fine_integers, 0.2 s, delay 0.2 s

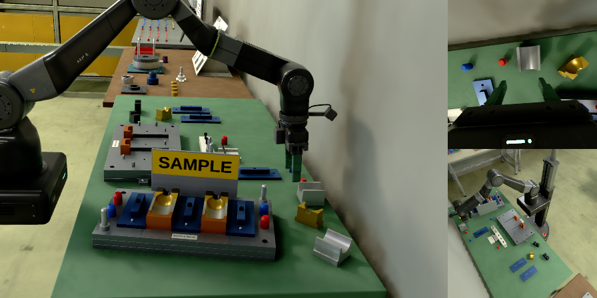R 751 -96 933, 9 0 -100, -4 -100 0, 68. Base. Camera 423 -1146 1412, 13 92 -37, 99 -12 6
75056,-9576,93334,-31360,647,-1485,6788,0,0,0

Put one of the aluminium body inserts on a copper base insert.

79569,-11725,92232,-31356,670,-1804,6788,-12,3,0
